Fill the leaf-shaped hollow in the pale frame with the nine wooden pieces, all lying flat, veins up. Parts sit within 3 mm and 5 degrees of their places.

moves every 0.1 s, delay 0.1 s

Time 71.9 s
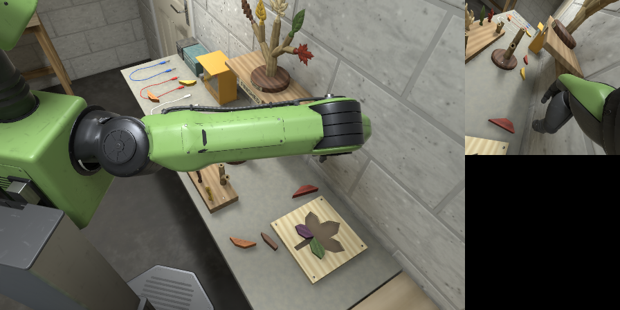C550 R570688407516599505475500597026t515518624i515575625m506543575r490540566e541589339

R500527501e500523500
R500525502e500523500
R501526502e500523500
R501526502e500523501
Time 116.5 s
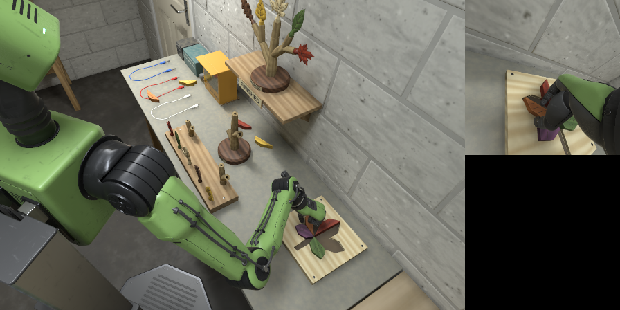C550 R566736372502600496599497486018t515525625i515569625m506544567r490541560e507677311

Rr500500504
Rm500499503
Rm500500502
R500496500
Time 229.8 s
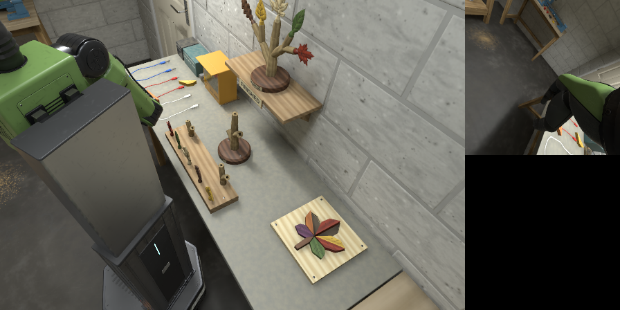C550 R357696488523597505445509583023t515521625i515573625m506543574r490540566e422683454

hold
R500500500500500500500 B500500500
R500500500
hold
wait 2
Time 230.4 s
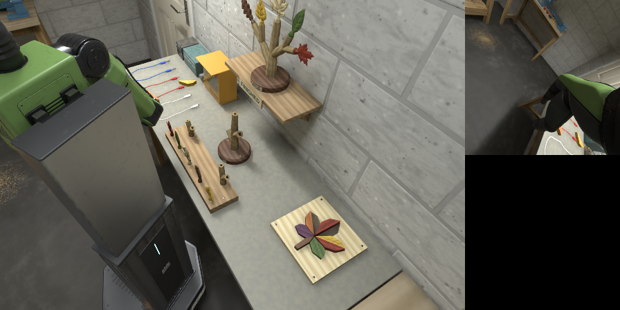C550 R357696488523597505445509583023t515521625i515573625m506543574r490540566e423683454

hold
R500496500e500496500
R500488500e500488500
R500480500e499481500
R500477499e499478500
R500478499e500478500
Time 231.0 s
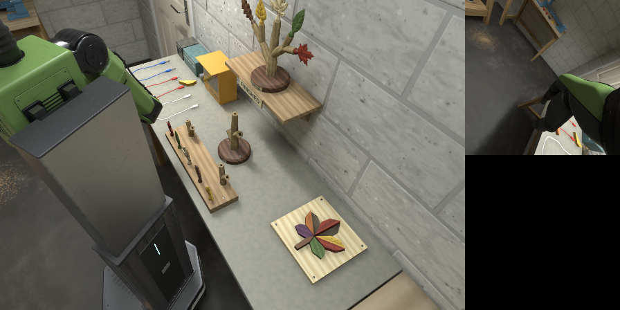C550 R357692488523597505445509583023t515521625i515573625m506543574r490540566e422678454

R500484500e501482499
hold
hold
hold
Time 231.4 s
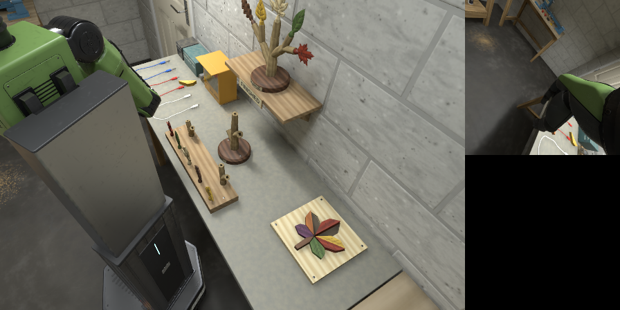C550 R357685488523597505444509583023t515521625i515573625m506543574r490540566e423671454

hold
hold
R501503504500502499500
R503507509500505498500
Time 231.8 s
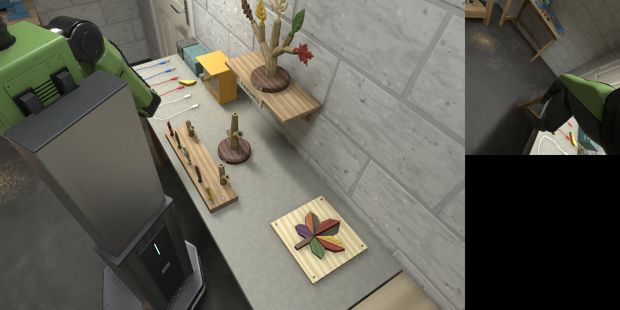C550 R357685488523597505445509583023t515521625i515573625m506543574r490540566e423672454

R505511514499507497500
R507514518499509496500
R510518524499513496500
R512521528500515495500
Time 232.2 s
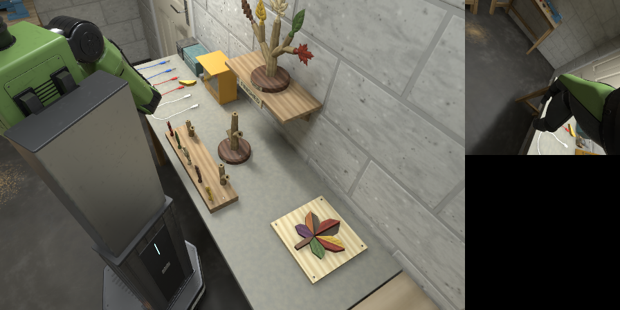C550 R360690494528596501455513588023t515521625i515573625m506543574r490540566e423670457

R513522529500516496500
R514521529500516496500
R514521529500517497500
R514520529501517497500
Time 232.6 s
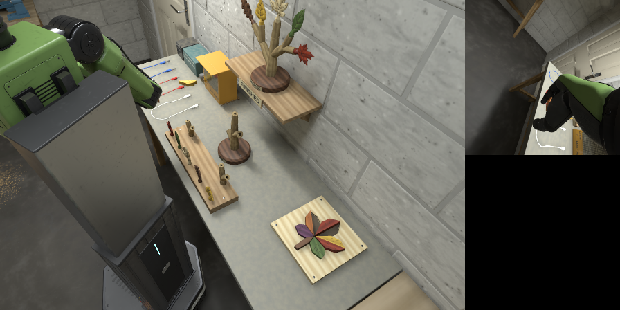C550 R366699505534594493478515596023t515521625i515573625m506543574r490540566e423668462

R515520529502516498500
R516519528502516498500
R517519528502517498500
R517518527503517499500
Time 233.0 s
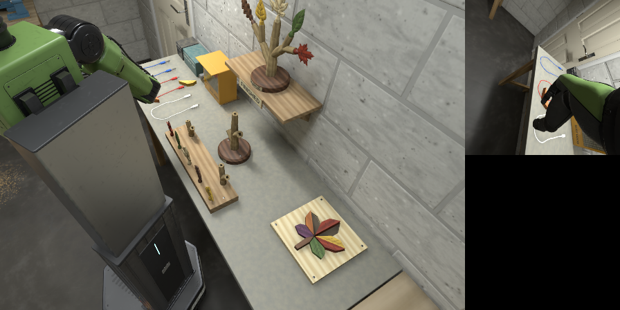C550 R372708517534593486502514599023t515521625i515573625m506543574r490540566e422666466

R517518527503516500500
R517517527504516500500
R518515527504516501500
R518515526505517501500
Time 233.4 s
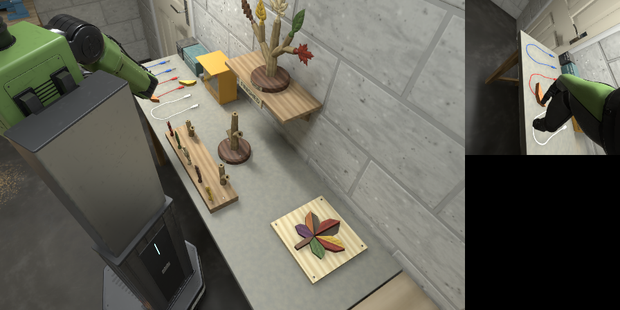C550 R379716528531593482526510596023t515521625i515573625m506543574r490540566e419664470

R518515525505516501500
R518515524505516502500
R518515524505516502500
R519515523506516503500
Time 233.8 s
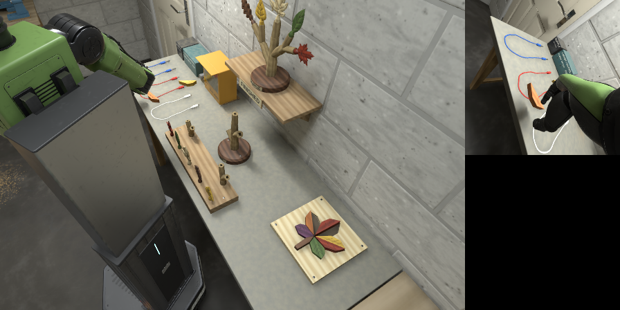C550 R386723538524595481548505588023t515521625i515573625m506543574r490540566e416662474

R519514521506515503500
R518513519506515503500
R515512515506513503500
R513510511505511503500
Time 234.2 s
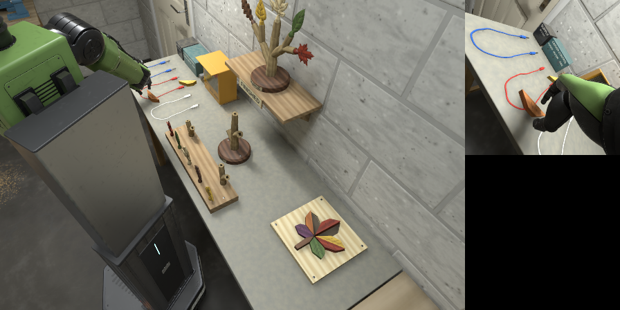C550 R394729547516597484566501575023t515521625i515573625m506543574r490540566e412659477

R509507508504508502500
R507504506503505502500
R503502503502503501500
hold
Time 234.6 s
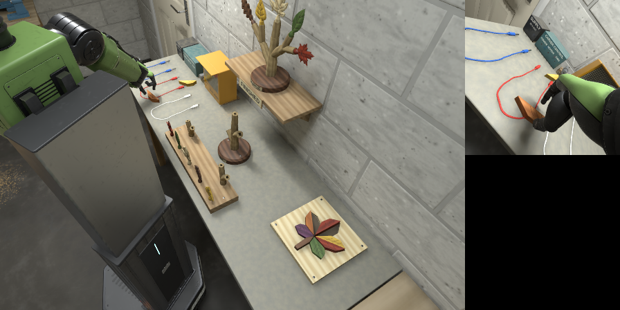C550 R397732550512599488574500568023t515521625i515573625m506543574r490540566e410658479

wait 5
R500500500
hold
hold
R500500500
R501501499
R502502499
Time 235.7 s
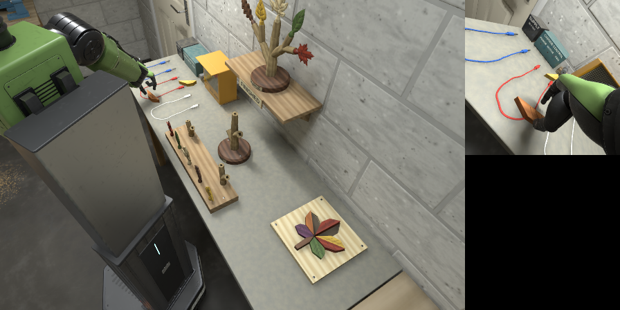C550 R397732550512599488574500567023t515521625i515573625m506543574r490540566e410658479

R502502499500499500500
hold
hold
hold
R500502500
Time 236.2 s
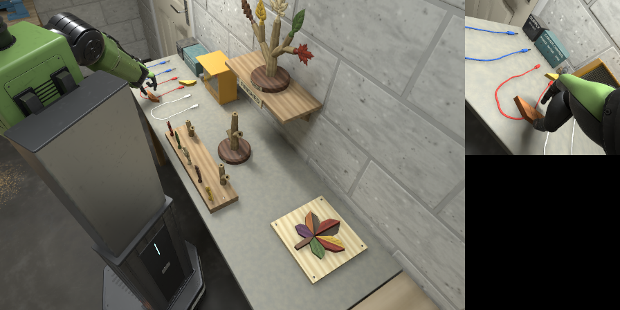C550 R398733550512599488574499568023t515521625i515573625m506543574r490540566e410658479

R500508500e499508500
R499515499e500517500
R499519500e500521500
R499515501e500516501
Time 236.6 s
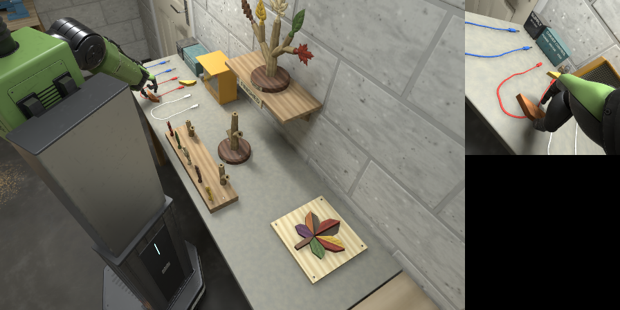C550 R398737550512599488574500568023t515521625i515573625m506543574r490540566e410661479

R500507500
hold
hold
hold
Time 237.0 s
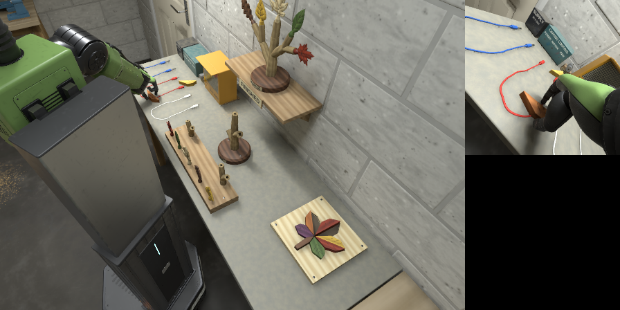C550 R398740550512599488574499568023t515521625i515573625m506543574r490540566e410666479

R500500500
hold
hold
hold
hold
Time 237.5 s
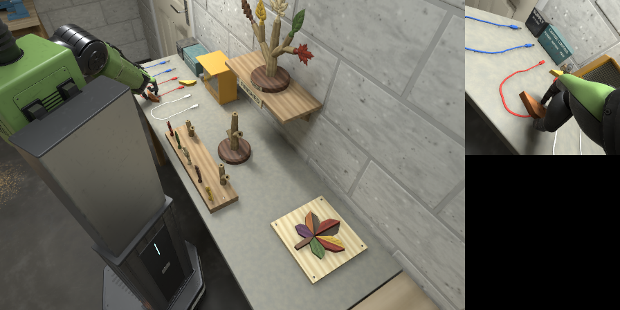C550 R398740550512599488574499568023t515521625i515573625m506543574r490540566e410666479

hold
Rt500505500i500496500
Rt500506500i500495500
Rt500506500i500495500
Rt500505500i500495500
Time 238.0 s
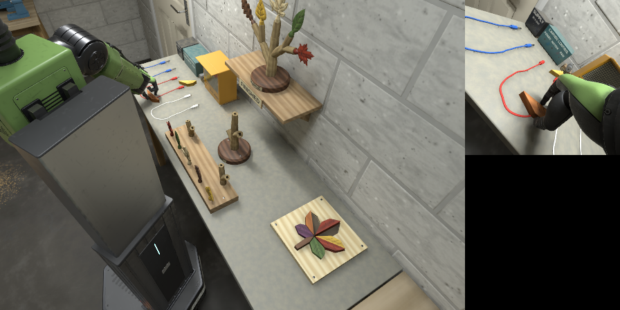C550 R398740550512599488574499568016t515525625i515569625m506543574r490540566e410666479

Rt500505500i500495500
Rt500505500i500495500
Rt500502499i500497499
Rt501506498i501493498m500500499r500500499
Rt501510497i502489497m500500497r500500497
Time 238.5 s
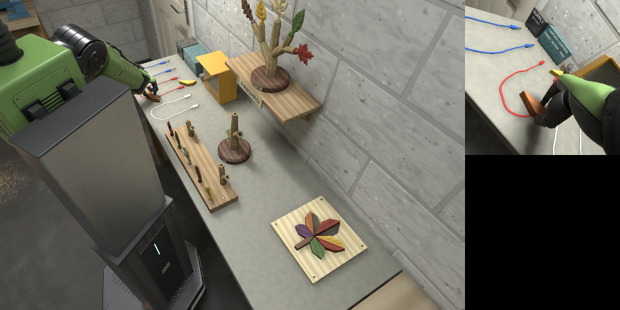C550 R398740550512599488574499568011t515528625i515566626m506543574r490540566e410666479

Rt501512497
Rt501512497i501489497m500500497r500500497
Rm500500497r500500497
Rm500500497
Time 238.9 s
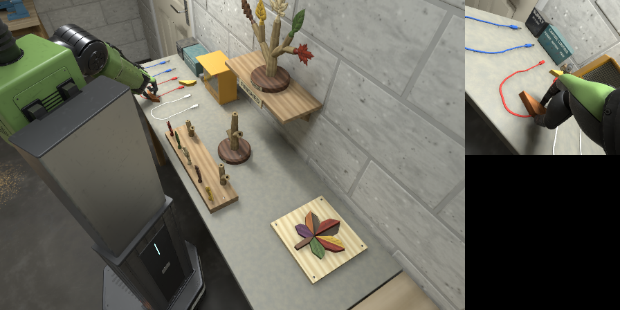C550 R398740550512599488574499568010t515529624i516565625m507544571r490540563e410666479

Rm500500497r500500497
hold
Rm500500497r500501497
hold
Rm500500497r500501498
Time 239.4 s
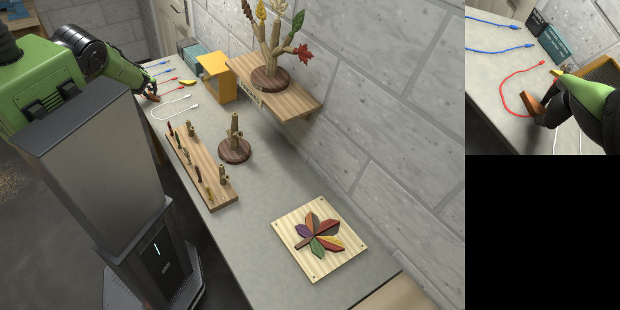C550 R398740550512599488574499568010t515529624i515565625m507544567r490541558e410666479

hold
Rm500501498r500501499
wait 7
R500498500
R500492500e499492500
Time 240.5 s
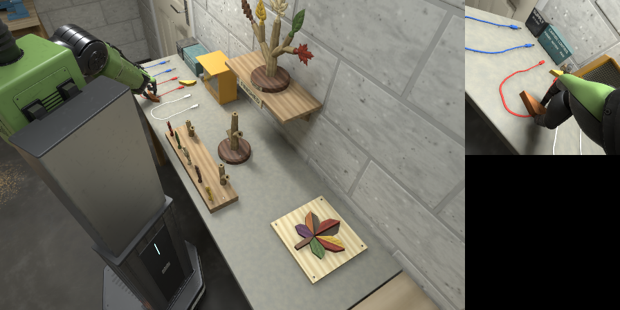C550 R398740550512599488574499568011t515529624i515565625m507545563r490542556e410666479

R500483500e499483500
R500477499e499477500
R500478499e500478500
R500483499e500483500
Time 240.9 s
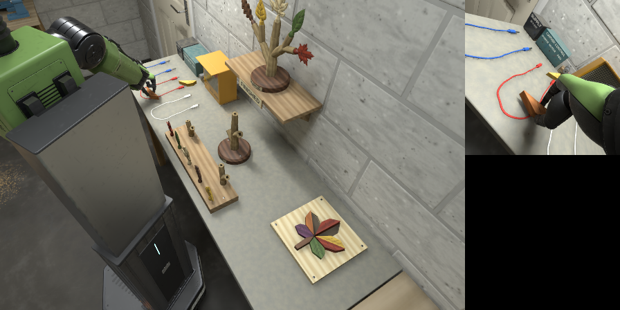C550 R398734550512599488574500568011t515529624i515565625m507545563r490542556e410660479

R500491500
hold
hold
hold
